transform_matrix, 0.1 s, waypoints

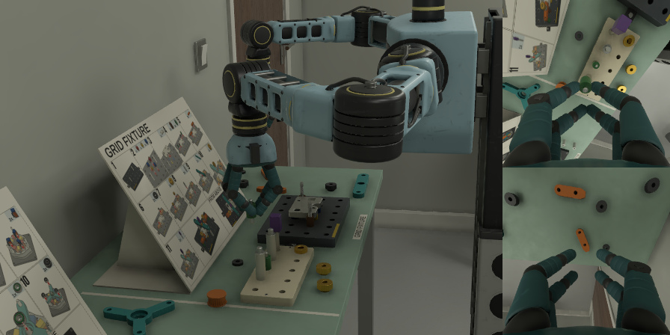R 469 -309 151, 0 0 -100, 100 10 0, 27, tips 19 -21 131, 19 22 131, -19 21 131, -19 -21 131. L 333 299 151, 0 0 -100, -91 -42 -1, 13, tips 19 13 131, 19 -16 131, -19 -6 127, -19 7 128. Base. Camera 17 1439 596, 25 -92 -30, -97 -25 -5
right matrix: -0.097 0.995 -0.003 0.469 0.995 0.097 -0.003 -0.309 -0.002 -0.003 -1.000 0.151; gripper: 0.027; thumb: 0.019 -0.021 0.131; index: 0.019 0.022 0.131; middle: -0.019 0.021 0.131; ring: -0.019 -0.021 0.131
left matrix: 0.417 -0.909 0.004 0.333 -0.909 -0.417 0.004 0.299 -0.001 -0.006 -1.000 0.151; gripper: 0.013; thumb: 0.019 0.013 0.131; index: 0.019 -0.016 0.131; middle: -0.019 -0.006 0.127; ring: -0.019 0.007 0.128
base: 0.000 0.000 0.000

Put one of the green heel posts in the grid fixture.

right matrix: -0.093 0.996 -0.002 0.469 0.996 0.093 0.001 -0.309 0.001 -0.002 -1.000 0.151; thumb: 0.019 -0.022 0.131; ring: -0.019 -0.019 0.130
left matrix: 0.270 -0.963 -0.004 0.323 -0.963 -0.270 -0.001 0.192 0.000 0.004 -1.000 0.145; gripper: 0.000; thumb: 0.019 0.005 0.127; index: 0.019 -0.002 0.125; middle: -0.019 -0.002 0.126; ring: -0.019 0.003 0.125
